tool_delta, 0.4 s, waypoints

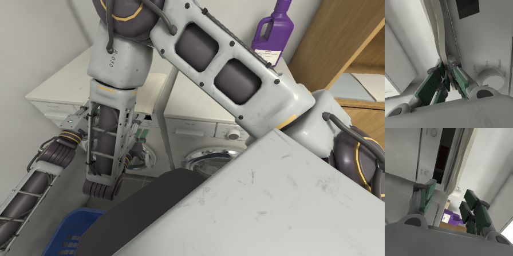R -197 423 355, 13 14 98, 1 -99 14, 64. L -407 419 456, 12 -4 99, 0 100 4, 7. Camera 424, 0 78 63, 100 0 0

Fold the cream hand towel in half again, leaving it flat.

R502501509 L500500500500500500499
